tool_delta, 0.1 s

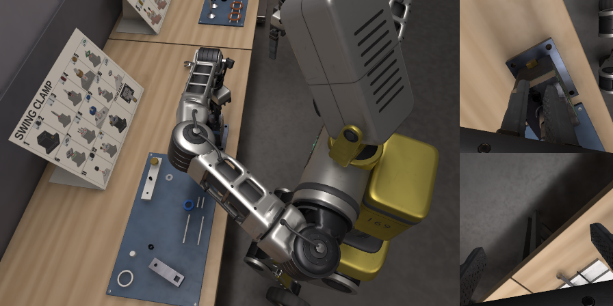R 150 664 765, 0 100 0, -65 0 -76, 110. L -67 786 611, 0 100 0, 66 0 -76, 17. Base. Camera 898, -2 87 50, 100 2 0

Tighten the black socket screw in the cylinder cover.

R500500500 L499497500500500445507 B500500500
